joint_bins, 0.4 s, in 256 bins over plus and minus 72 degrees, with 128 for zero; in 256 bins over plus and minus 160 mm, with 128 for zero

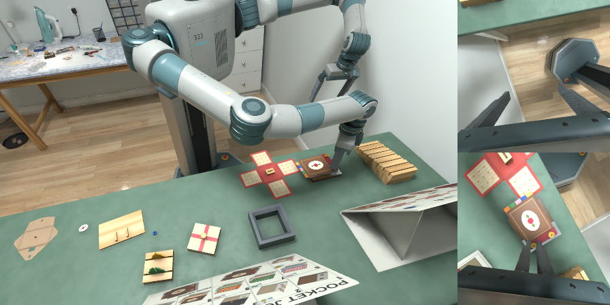R joints 79 -1 -90 66 -100 85 -131, 653 105 45, 0 1 -100, -32 95 1, 14. L joints 106 62 -120 120 98 -83 21, 446 375 112, -22 5 -97, -54 -84 8, 128. Torso joints 701. Base. Camera 804 -549 707, -52 46 -72, 70 71 -4

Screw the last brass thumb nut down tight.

126 128 132 128 124 131 212 15 128 128 128 128 128 128 128 255 128 128 128 128
